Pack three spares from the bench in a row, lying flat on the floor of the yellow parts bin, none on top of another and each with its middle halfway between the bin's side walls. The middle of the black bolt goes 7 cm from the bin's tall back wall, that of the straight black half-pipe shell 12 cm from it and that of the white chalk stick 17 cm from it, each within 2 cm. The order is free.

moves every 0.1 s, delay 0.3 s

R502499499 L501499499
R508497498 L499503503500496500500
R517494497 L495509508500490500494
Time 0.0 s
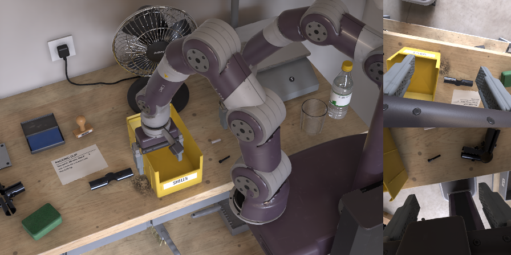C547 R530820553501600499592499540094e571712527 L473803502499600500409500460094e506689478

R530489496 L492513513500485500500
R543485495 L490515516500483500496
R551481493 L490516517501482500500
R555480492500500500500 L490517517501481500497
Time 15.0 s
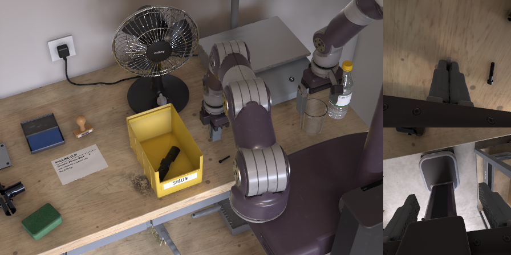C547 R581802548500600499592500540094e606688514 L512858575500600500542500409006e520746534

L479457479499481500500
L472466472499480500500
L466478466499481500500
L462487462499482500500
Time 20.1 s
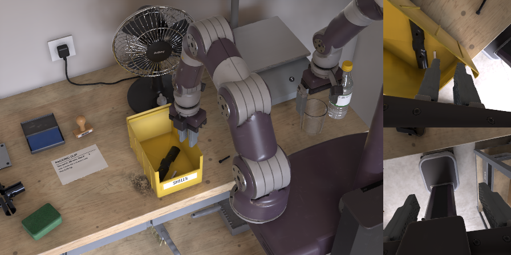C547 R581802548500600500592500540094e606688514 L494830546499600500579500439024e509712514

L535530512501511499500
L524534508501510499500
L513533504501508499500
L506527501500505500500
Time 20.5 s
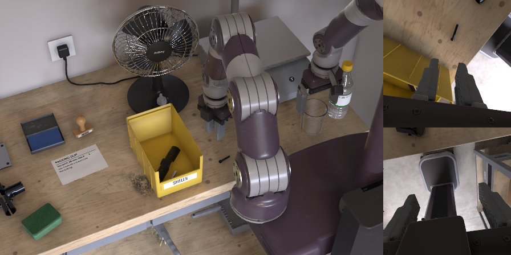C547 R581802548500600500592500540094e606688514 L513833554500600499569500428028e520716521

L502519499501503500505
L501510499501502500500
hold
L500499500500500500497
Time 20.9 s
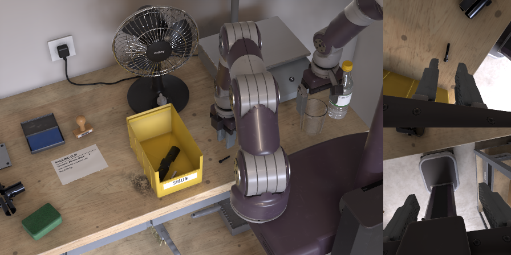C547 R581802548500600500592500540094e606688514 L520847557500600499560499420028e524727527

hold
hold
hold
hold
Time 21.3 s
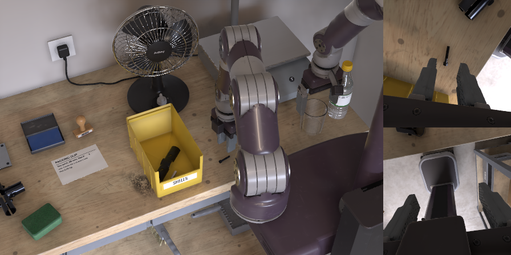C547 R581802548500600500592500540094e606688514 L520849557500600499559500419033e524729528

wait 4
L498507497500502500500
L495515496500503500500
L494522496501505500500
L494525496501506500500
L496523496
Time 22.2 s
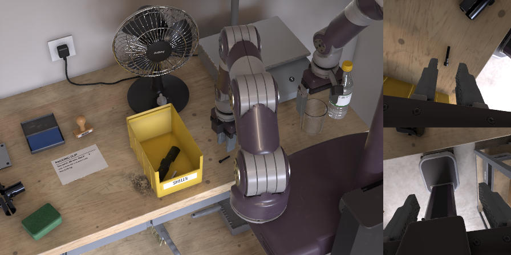C547 R581802548500600500592500540094e606688514 L520851557500600499558500419030e524730528

L497518496500502500500
L499512498
L500507498
L500503499
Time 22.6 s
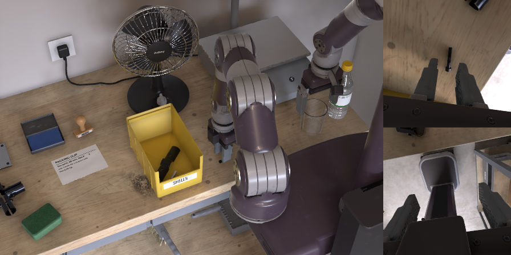C547 R581802548500600500592500540094e606688514 L517861556500600500553500415030e522739530

hold
hold
L500499499500500500470
hold
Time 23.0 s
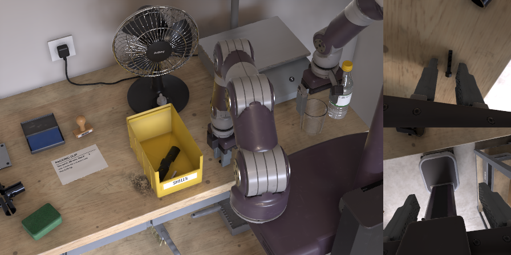C547 R581802548500600500592500540094e606688514 L517865556500600500552500414030e521742531

hold
hold
hold
hold
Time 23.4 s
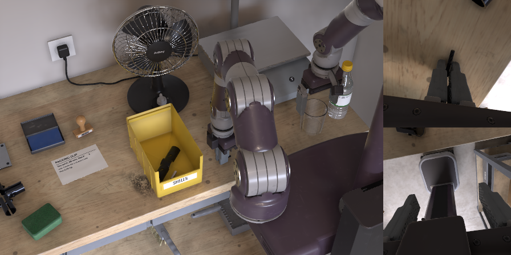C547 R581802548500600500592500540094e606688514 L517865556500600500552500414008e521742531

L500488499
L500476499500499500500
L500461500500495500500
L498452500500491500500
L491447501500487500500
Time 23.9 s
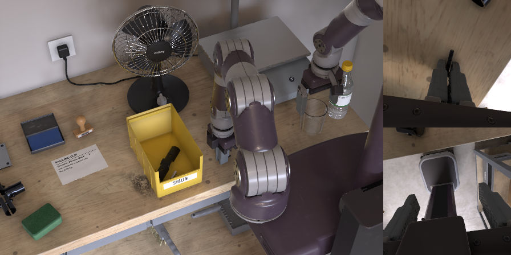C547 R581802548500600500592500540094e606688514 L517863555500600500552500414008e521741531

L482449502499485500500
L469456504499484500500
L458466507499483500500
L451478508499484500500
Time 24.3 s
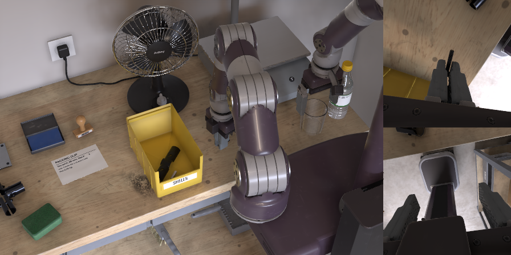C547 R581802548500600500592500540094e606688514 L515844556500600501562501421008e521725525

L447488509500485500500
L445495509500487500500
L447498509500488501500
L453499507500489501500
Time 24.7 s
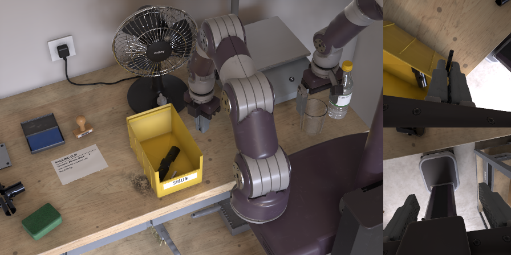C547 R581802548500600500592500540094e606688514 L496829558501600500580499440008e509717519

L460499506500491501500
L470499505500493501500
L480500503501495501500
L489499502
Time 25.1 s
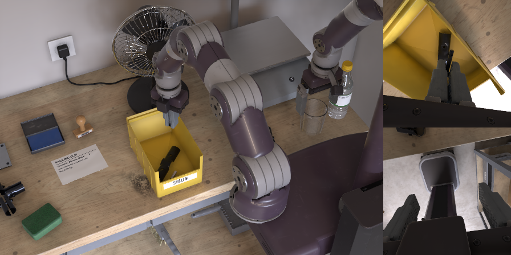C547 R581802548500600500592500540094e606688514 L477829561501600499588499453008e500721519

hold
L500499499
hold
hold
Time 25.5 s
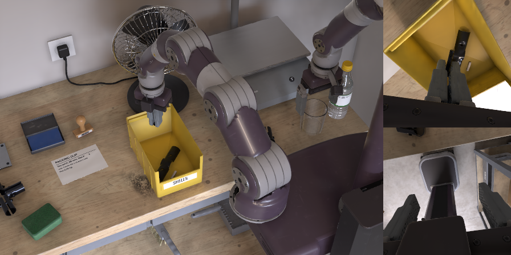C547 R581802548500600500592500540094e606688514 L468829562501600500591499459008e495725519

hold
L501499500
L502499500
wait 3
L500509498
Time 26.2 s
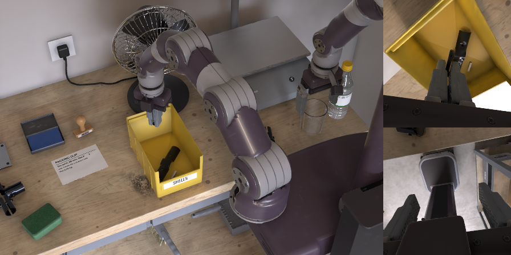C547 R581802548500600500592500540094e606688514 L468829562500600500591500459008e495725519

L501521498500501500500
L501535499
L501544499
L500548499
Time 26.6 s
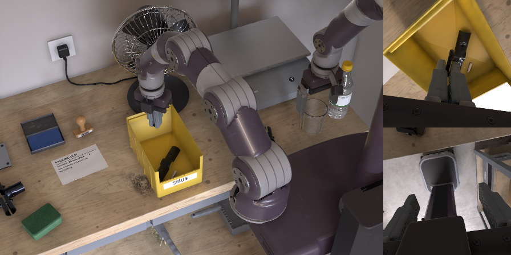C547 R581802548500600500592500540094e606688514 L468832562501600500591499459008e495726519

L500546499
L501539499
L501531499
L501521499
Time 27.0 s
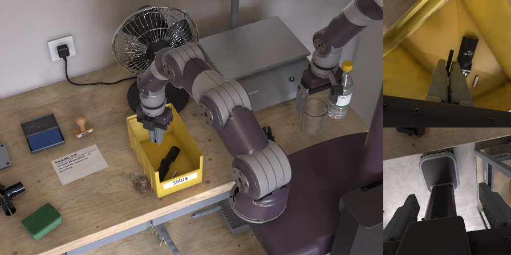C547 R581802548500600500592500540094e606688514 L468850562501600499591499458008e493739523

L501513499
L501506499
L500502500500500501515
L500500499500500500509
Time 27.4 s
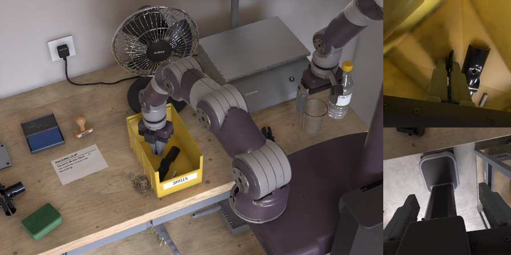C547 R581802548500600500592500540094e606688514 L468863562501600500591499458008e492751524

L501500499500500500500
hold
hold
hold
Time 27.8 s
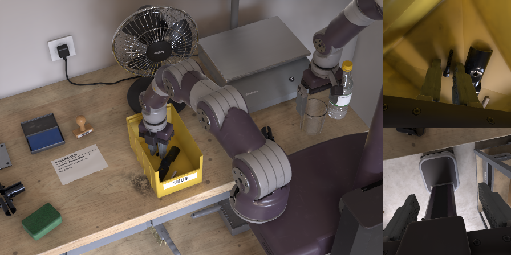C547 R581802548500600500592500540094e606688514 L468864562500600500591500458017e492753524

L501489499
L500478500
L500465500
L501456499500500500510
L501449499
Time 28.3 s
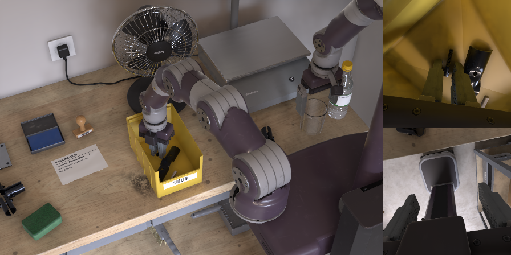C547 R581802548500600500592500540094e606688514 L468863562500600500591500458017e492752524

L501447499499500500531
L502447500
L504449501499500499525
L509455504
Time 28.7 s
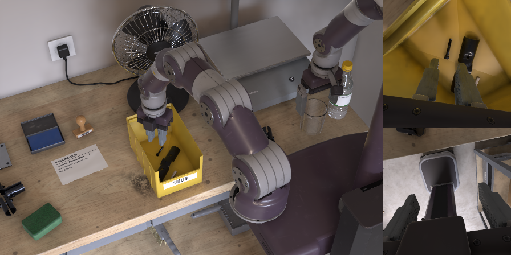C547 R581802548500600500592500540094e606688514 L468846562500600501591501458027e493737522

L513462507500500500512
L514472507
L513480506
L508490503499500499500
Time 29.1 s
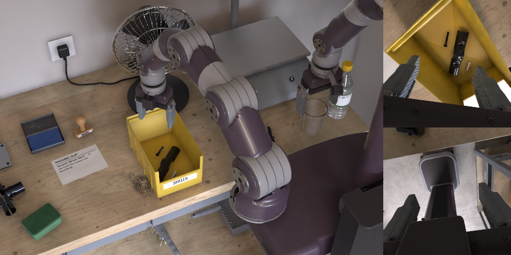C547 R581802548500600500592500540094e606688514 L469825563500600500591500458082e497722518

L503496500
hold
hold
hold
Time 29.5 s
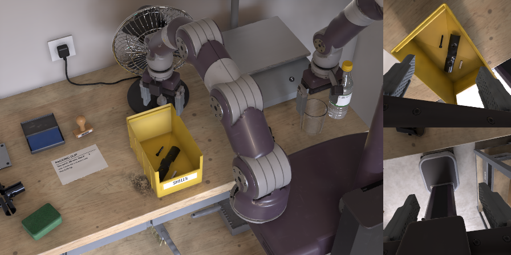C547 R581802548500600500592500540094e606688514 L474816566500600500591500458094e501717517

hold
hold
hold
hold
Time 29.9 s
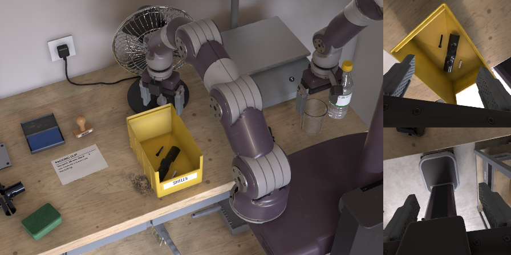C547 R581802548500600500592500540094e606688514 L474816566500600500591500458094e501717517

hold
hold
hold
hold
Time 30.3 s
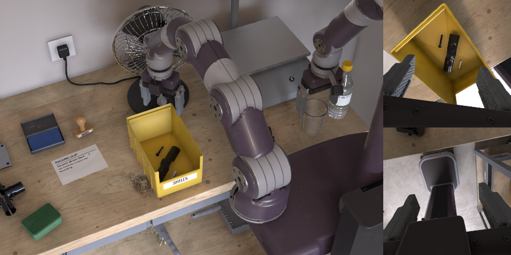C547 R581802548500600500592500540094e606688514 L474816566500600500591500458094e501717517

hold
hold
hold
hold
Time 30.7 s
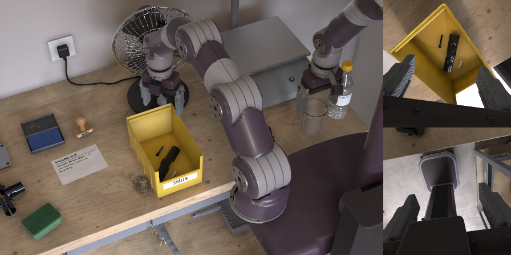C547 R581802548500600500592500540094e606688514 L474816566500600500591500458094e501717517

done
